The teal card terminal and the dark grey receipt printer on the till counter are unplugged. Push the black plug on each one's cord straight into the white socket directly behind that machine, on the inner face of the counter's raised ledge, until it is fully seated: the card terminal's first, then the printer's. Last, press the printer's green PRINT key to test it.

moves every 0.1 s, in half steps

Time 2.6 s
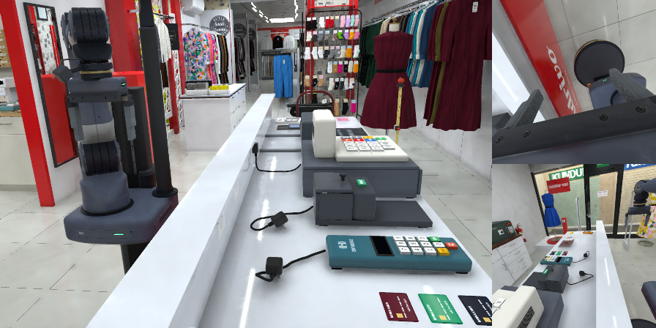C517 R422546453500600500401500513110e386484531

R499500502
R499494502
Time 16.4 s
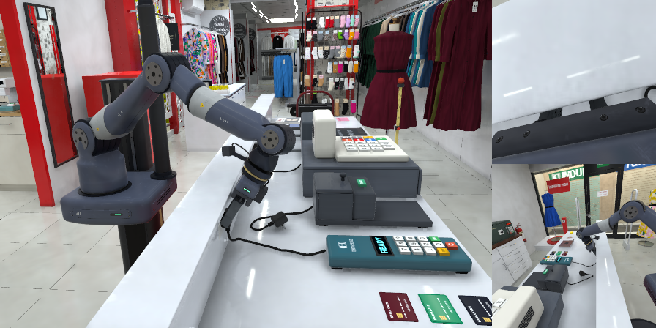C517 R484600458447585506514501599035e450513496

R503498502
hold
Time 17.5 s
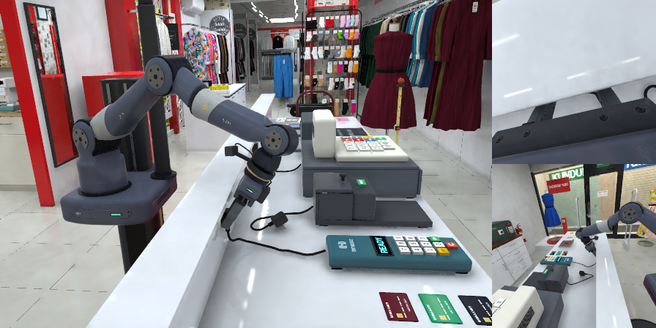C517 R485600458446584506514501599058e451514496

hold
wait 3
R494498501
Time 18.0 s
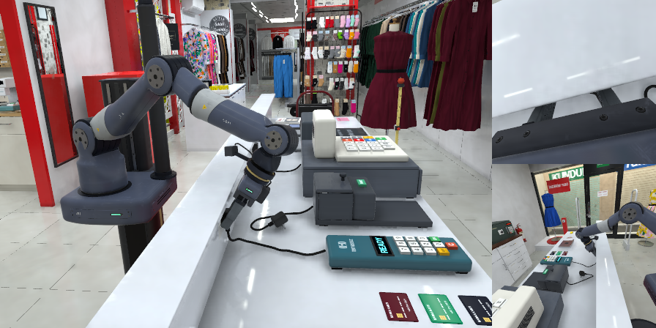C517 R485600458446584506514501599058e451514496

hold
hold
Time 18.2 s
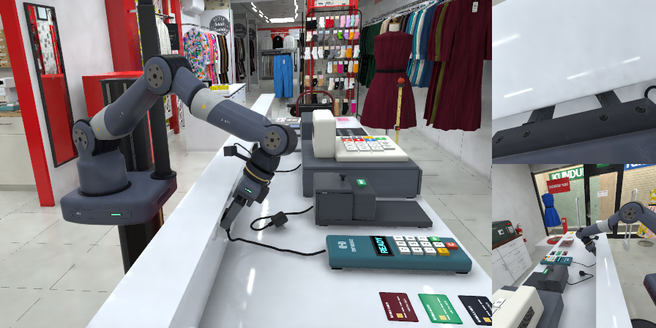C517 R484600458446584506514501599058e451514496

hold
R513496500
R528494500
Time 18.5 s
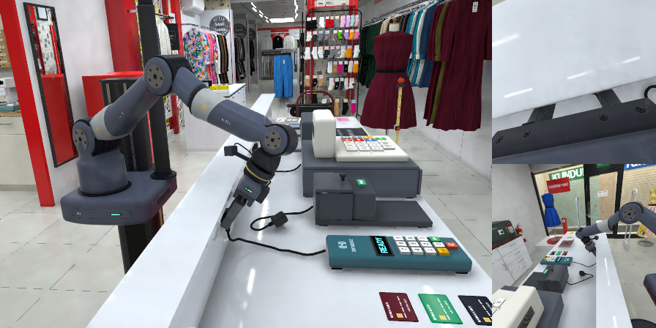C517 R485599458446584506514502599058e451515495

R545496510501496493500
R557496528503490487500
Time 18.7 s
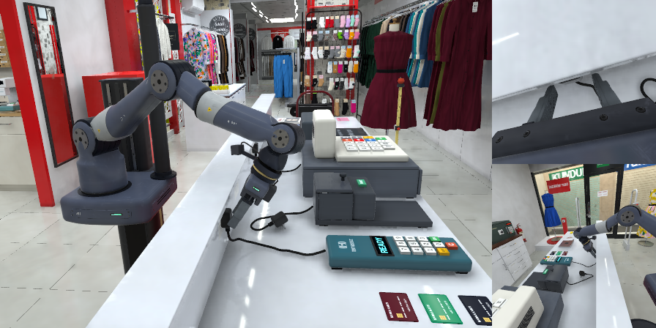C517 R490599458447585506513501599058e453517496

R560500553503484480500
R561508571504480475500
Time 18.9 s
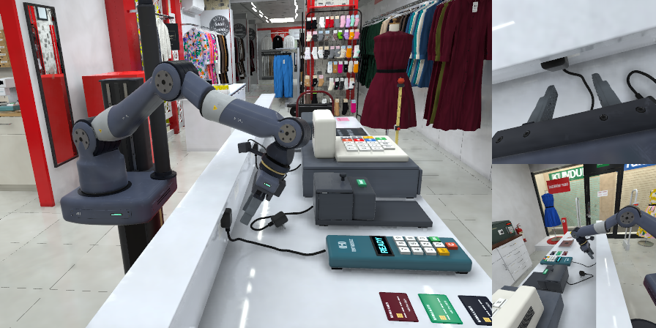C517 R497599463453588504507499600058e455517499

R559508580504476472500
R561508581502474471500
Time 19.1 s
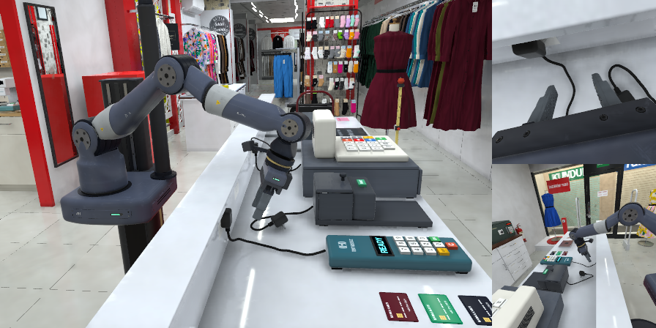C517 R504600472462592502498497600058e455513504

R561506581502476471500
R558506579501476473500
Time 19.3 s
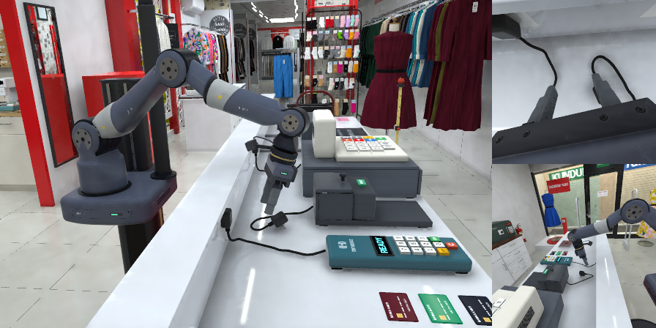C517 R511601481472596499489498599058e455510510

R549506567500478477500
R537504550499484482500
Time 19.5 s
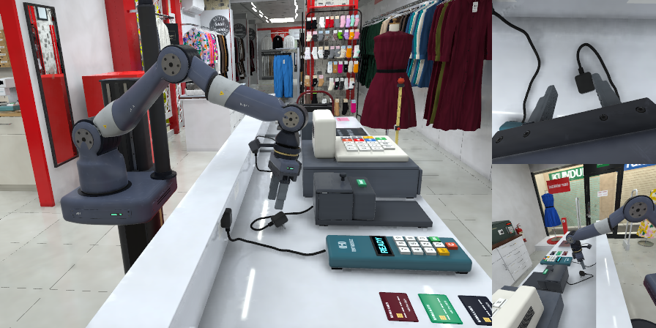C517 R517602488480598497480499598058e455508514

R520502529
R505500509501498496500
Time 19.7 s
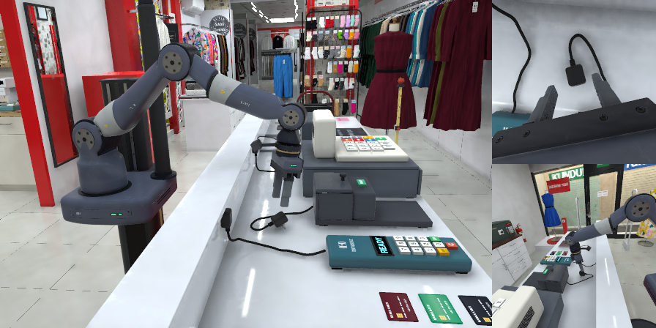C517 R520602492484599496476501597058e455507516

hold
hold
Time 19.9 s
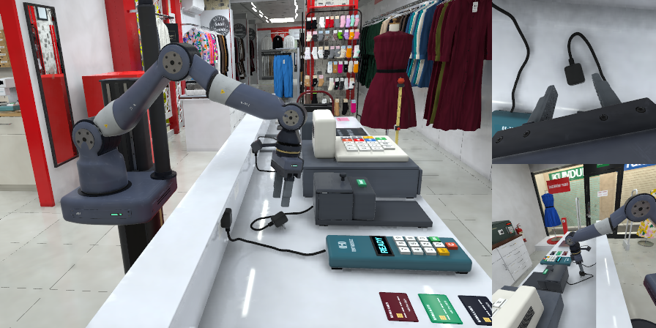C517 R520602492485599496476500597058e455507516

R493516499500500500489
R487534500499500502500
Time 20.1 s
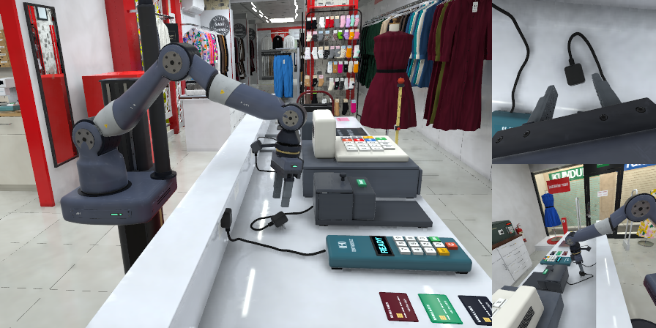C517 R520604492485599496476500597055e455507516

R486546499
R487550497
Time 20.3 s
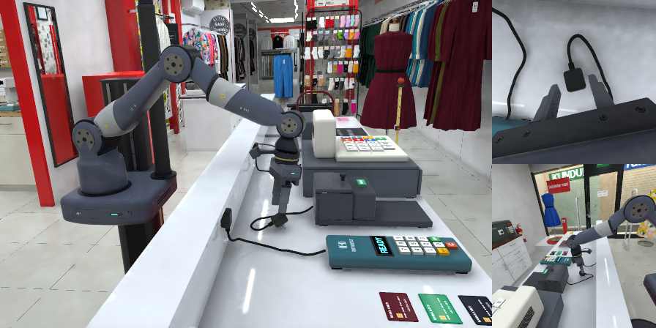C517 R518609492484599496476501597047e456509516

R490544497
R493532499
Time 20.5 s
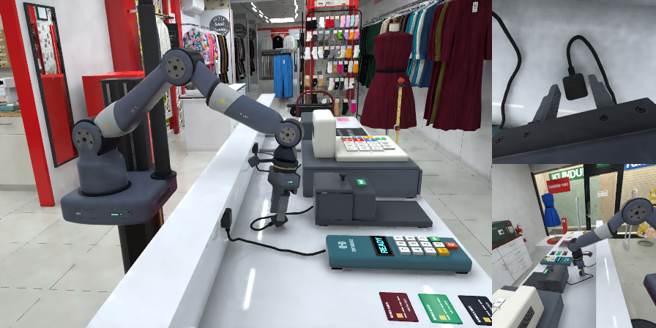C517 R517614491484599496476501597047e457510515

R494518501
hold
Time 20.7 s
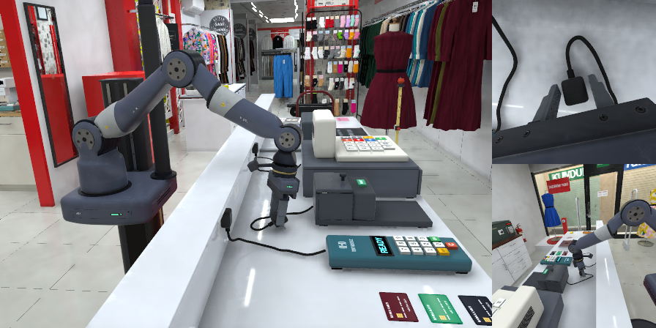C517 R517616491484599496476501597047e458511515

hold
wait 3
R500498500
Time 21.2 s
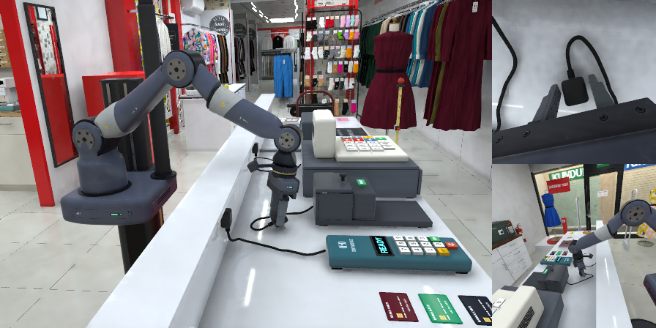C517 R517616491484599496476501597047e458511515

hold
hold
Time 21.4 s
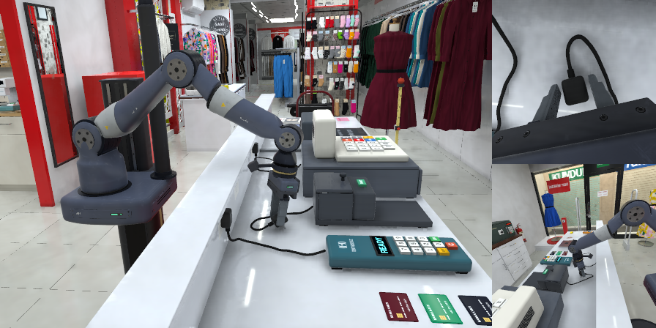C517 R517616491484599496476501597047e458512515

hold
R498498499500500500460
R498498499500500500460
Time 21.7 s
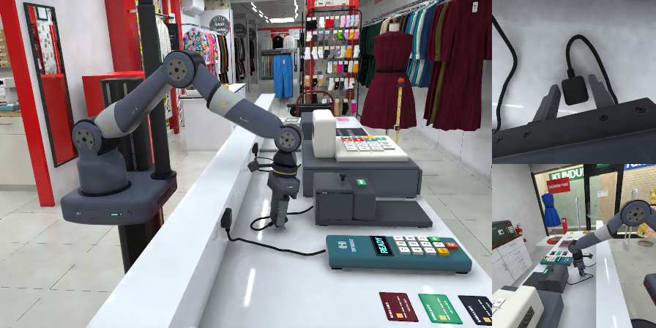C517 R517616491484599496476501597046e458512515

R497498500500500500460
R499500502500500500463
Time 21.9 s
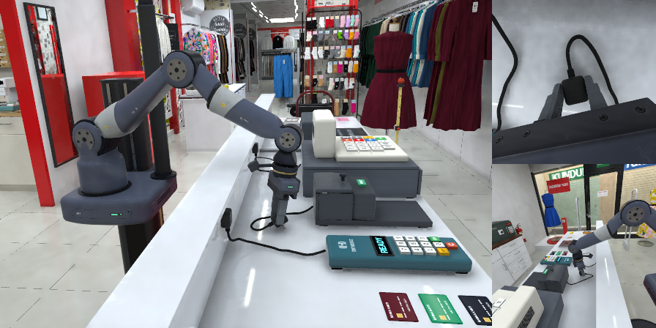C517 R517616491484599496476501597035e458512515

hold
hold
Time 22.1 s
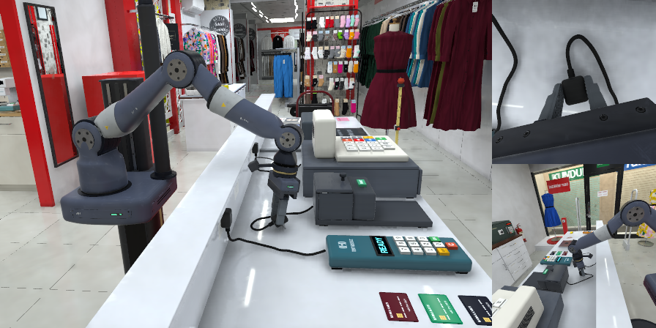C517 R517616491484599496476501597035e458512515

hold
R497500500
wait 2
R499486502500490500500
R502476501501476498500
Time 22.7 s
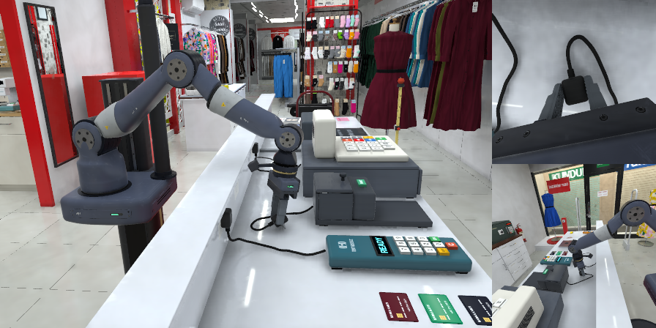C517 R517616491484599495473500596035e458511515

R504480501502454497500
R506492502502436497500
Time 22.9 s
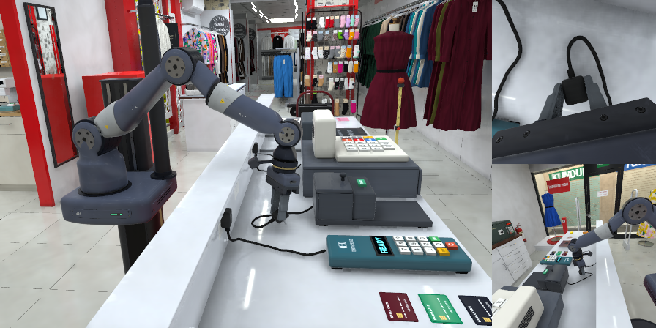C517 R518613491486599494458500591035e457509516

R509498502501426498500
R509500502500424500500
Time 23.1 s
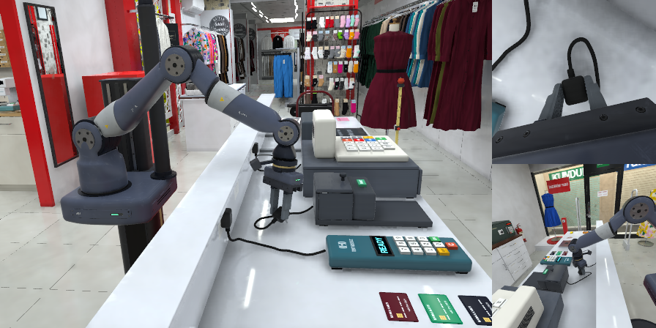C517 R519613492489599491435500576035e457509517

R509502502500424500500
R509504502497428500500
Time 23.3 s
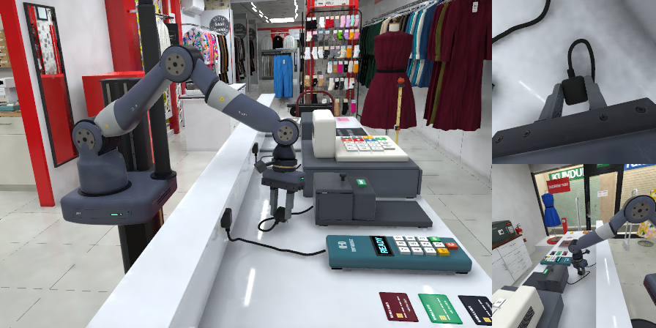C517 R520614492492599488416500554035e456508518

R506510502497448500500
R503516502499470502500
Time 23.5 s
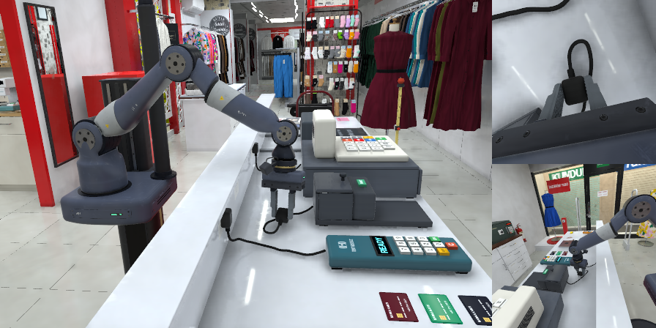C517 R521615492495599485406500535035e457508519

R500510500500488500500
R498502499
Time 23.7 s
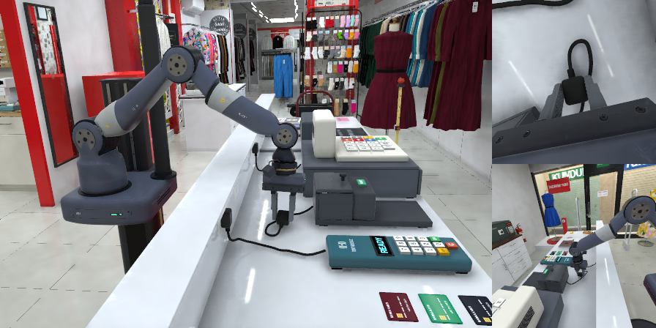C517 R522616492495599485405500530035e457509519

hold
hold
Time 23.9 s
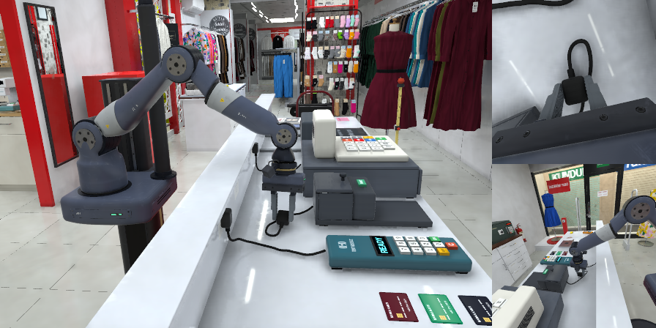C517 R522616492496599485405500530035e457508519

R497502498496500502507
R495506496489500504500
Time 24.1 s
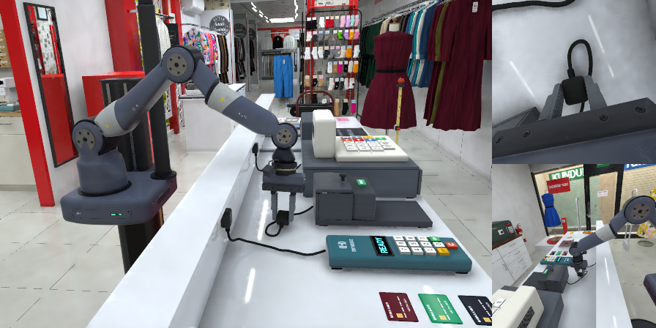C517 R522616492495598483405500530035e457509519

R495508493479500507500
R493508489470500509507
